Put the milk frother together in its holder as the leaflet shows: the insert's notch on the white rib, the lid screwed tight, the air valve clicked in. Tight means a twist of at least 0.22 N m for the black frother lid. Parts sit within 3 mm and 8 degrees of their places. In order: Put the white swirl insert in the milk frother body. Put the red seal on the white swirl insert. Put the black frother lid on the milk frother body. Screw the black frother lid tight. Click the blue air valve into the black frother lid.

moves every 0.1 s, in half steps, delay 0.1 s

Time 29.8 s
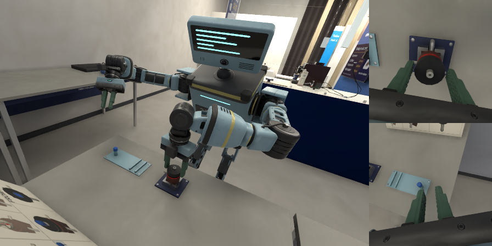C526 R428575416502574433400500497019e430559526 L505607365500600500583500444059e582560361

L500500500502406500500
L500500500502396502500
L500500500500396502500
L500500500500396500500e500494500
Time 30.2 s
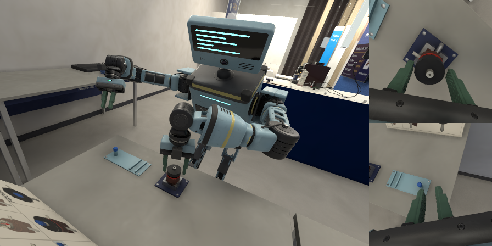C526 R428575416502574433400500497019e430559526 L505607365500600500600500502059e582560361

L500500500502394500500
L498500500502394500500
L500502500502394500500
L500500500500396502500
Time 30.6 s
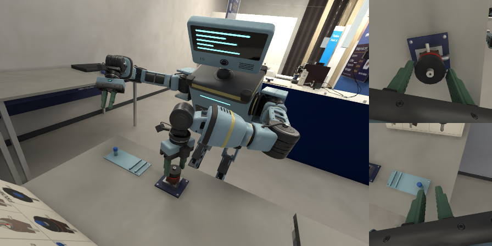C526 R428575416502574433400500497019e430560526 L505607365500600500569500572059e581560361

L500500500500396502500
L500500500500396500500
L500500500502394500500
L500500500502396500500
